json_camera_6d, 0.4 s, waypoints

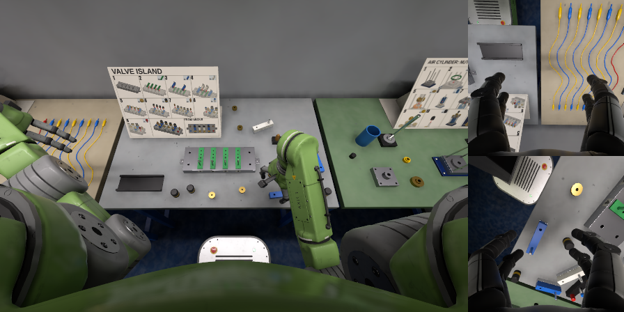R 148 101 677, 0 47 88, -54 -74 39, 88, tips 19 -55 147, 18 49 147, -18 49 147, -18 -49 147. L -574 -35 586, 0 47 88, -100 0 0, 126, tips 18 74 147, 18 -74 147, -18 -74 147, -18 74 147. Base. Head 0 62. Camera 755, 0 -47 -88
{"right": {"position": [0.148, 0.101, 0.677], "rotation": [-0.842, 0.475, -0.257, -0.540, -0.745, 0.392], "gripper": 0.088, "thumb": [0.019, -0.055, 0.147], "index": [0.018, 0.049, 0.147], "middle": [-0.018, 0.049, 0.147], "ring": [-0.018, -0.049, 0.147]}, "left": {"position": [-0.574, -0.035, 0.586], "rotation": [-0.001, 0.883, -0.469, -1.000, -0.002, -0.001], "gripper": 0.126, "thumb": [0.018, 0.074, 0.147], "index": [0.018, -0.074, 0.147], "middle": [-0.018, -0.074, 0.147], "ring": [-0.018, 0.074, 0.147]}, "base": [0.000, 0.000, 0.000], "head": [0.001, 1.082]}

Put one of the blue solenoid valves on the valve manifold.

{"right": {"position": [0.178, 0.117, 0.689], "rotation": [-0.985, 0.151, -0.085, -0.174, -0.871, 0.460], "gripper": 0.058, "thumb": [0.019, -0.041, 0.147], "index": [0.018, 0.030, 0.147], "middle": [-0.018, 0.030, 0.147], "ring": [-0.018, -0.030, 0.147]}, "left": {"position": [-0.575, -0.035, 0.586], "rotation": [0.007, 0.881, -0.472, -1.000, 0.006, -0.004], "gripper": 0.126, "thumb": [0.018, 0.074, 0.147], "index": [0.018, -0.074, 0.147], "middle": [-0.018, -0.074, 0.147], "ring": [-0.018, 0.074, 0.147]}, "base": [0.000, 0.000, 0.000], "head": [0.000, 1.081]}
